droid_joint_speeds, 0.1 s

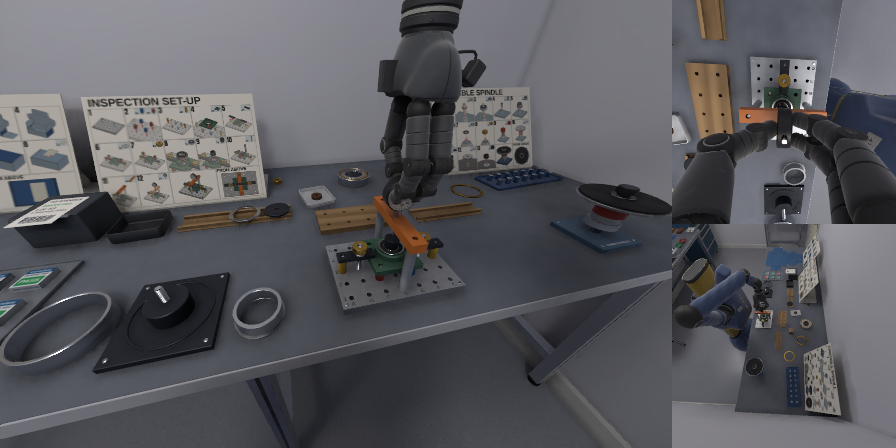R joints 160 35 -112 127 -71 59 -8, 448 -124 174, -4 0 -100, -99 -15 4, 13, tips 0 -19 176, 15 17 178, -15 18 177. Torso joints 282. Base. Head -3 34. Camera 141 -9 317, 83 -4 -56, -5 -100 0

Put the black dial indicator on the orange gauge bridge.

[-0.02, 0.00, 0.01, 0.01, 0.02, -0.02, 0.03, 1.00, 0.000, 0.000, 0.000, 0.000, 0.000, 0.000, 0.000, 0.000, 0.000, 0.000, 0.000, 0.000, 0.00, 0.00, 0.00]
